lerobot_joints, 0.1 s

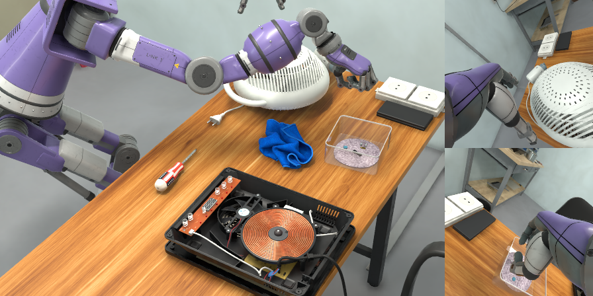R joints 96 24 -21 60 9 -82 37, 734 -357 141, 9 -3 -100, 81 -58 9, 8, tips 17 30 106, 18 64 108, 7 44 74, -10 40 66. L joints 105 6 -48 98 32 -115 56, 564 -24 236, 0 0 -100, -100 0 0, 96, tips 15 12 123, 21 -106 124, 4 -106 125, -13 -107 122. Torso joints 315. Camera 163 -1713 1115, 12 77 -62, 98 -19 -4
{"right_j1.pos": 96.0, "right_j2.pos": 24.3, "right_j3.pos": -21.3, "right_j4.pos": 59.8, "right_j5.pos": 8.9, "right_j6.pos": -81.7, "right_j7.pos": 36.6, "right_grip.pos": 9, "right_thumb_x.pos": 17.4, "right_thumb_y.pos": 30.4, "right_thumb_z.pos": 105.9, "right_index_x.pos": 17.8, "right_index_y.pos": 63.6, "right_index_z.pos": 107.8, "right_middle_x.pos": 6.6, "right_middle_y.pos": 43.9, "right_middle_z.pos": 74.2, "right_ring_x.pos": -9.8, "right_ring_y.pos": 40.1, "right_ring_z.pos": 65.9, "left_j1.pos": 105.4, "left_j2.pos": 6.4, "left_j3.pos": -48.1, "left_j4.pos": 98.2, "left_j5.pos": 32.3, "left_j6.pos": -115.2, "left_j7.pos": 55.5, "left_grip.pos": 100, "left_thumb_x.pos": 15.0, "left_thumb_y.pos": 12.0, "left_thumb_z.pos": 123.1, "left_index_x.pos": 21.1, "left_index_y.pos": -105.7, "left_index_z.pos": 124.2, "left_middle_x.pos": 4.0, "left_middle_y.pos": -106.2, "left_middle_z.pos": 125.3, "left_ring_x.pos": -12.5, "left_ring_y.pos": -106.9, "left_ring_z.pos": 121.5, "t1.pos": 315.2}

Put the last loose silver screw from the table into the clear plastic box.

{"right_j1.pos": 96.0, "right_j2.pos": 23.9, "right_j3.pos": -21.4, "right_j4.pos": 60.6, "right_j5.pos": 8.7, "right_j6.pos": -82.7, "right_j7.pos": 37.0, "right_grip.pos": 9, "right_thumb_x.pos": 17.4, "right_thumb_y.pos": 30.2, "right_thumb_z.pos": 105.9, "right_index_x.pos": 17.2, "right_index_y.pos": 63.7, "right_index_z.pos": 107.7, "right_middle_x.pos": 6.6, "right_middle_y.pos": 44.0, "right_middle_z.pos": 74.5, "right_ring_x.pos": -9.8, "right_ring_y.pos": 40.0, "right_ring_z.pos": 65.4, "left_j1.pos": 105.4, "left_j2.pos": 6.4, "left_j3.pos": -48.1, "left_j4.pos": 98.2, "left_j5.pos": 32.3, "left_j6.pos": -115.2, "left_j7.pos": 55.5, "left_grip.pos": 100, "left_thumb_x.pos": 15.0, "left_thumb_y.pos": 12.0, "left_thumb_z.pos": 123.1, "left_index_x.pos": 21.1, "left_index_y.pos": -105.7, "left_index_z.pos": 124.2, "left_middle_x.pos": 4.0, "left_middle_y.pos": -106.2, "left_middle_z.pos": 125.3, "left_ring_x.pos": -12.5, "left_ring_y.pos": -106.9, "left_ring_z.pos": 121.5, "t1.pos": 315.2}
